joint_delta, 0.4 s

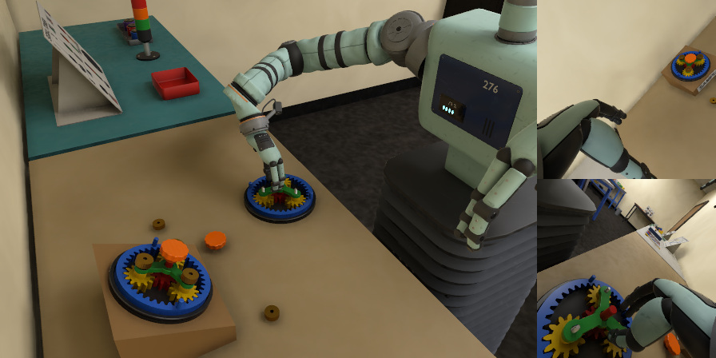R joints 47 62 -40 106 125 -81 -22, 430 -179 60, -5 4 -100, 4 100 4, 30, tips 13 18 104, 17 61 105, 3 60 106. L joints 87 94 -41 109 127 -109 75, 452 332 374, 0 0 -100, -100 0 0, 81, tips 13 10 103, 18 -89 104, 3 -90 105. Torso joints 265. Base. Camera 765 490 620, -35 -72 -60, -90 44 0

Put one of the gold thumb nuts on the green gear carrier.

R522516504509528487520499t500500500i501500500m500501500
